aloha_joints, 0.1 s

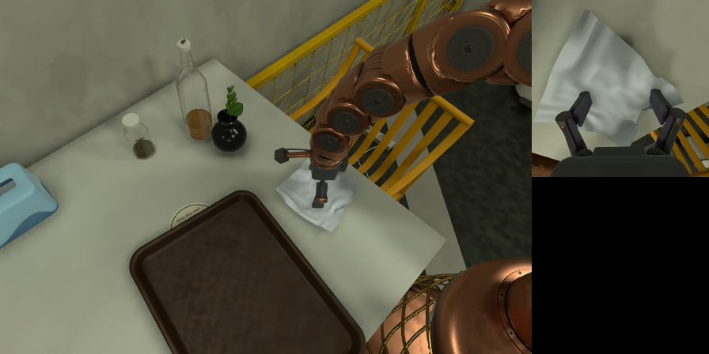R joints -14 12 10 26 -26 13 -23, 538 62 3, 0 0 -100, 71 -70 0, 91. Torso joints 505. Camera 349 450 718, 35 -38 -86, -70 -71 4
[-0.250, 0.215, 0.179, 0.455, -0.449, 0.232, -0.405, 0.94, 0.505]

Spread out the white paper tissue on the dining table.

[-0.254, 0.214, 0.182, 0.453, -0.448, 0.235, -0.408, 0.94, 0.505]
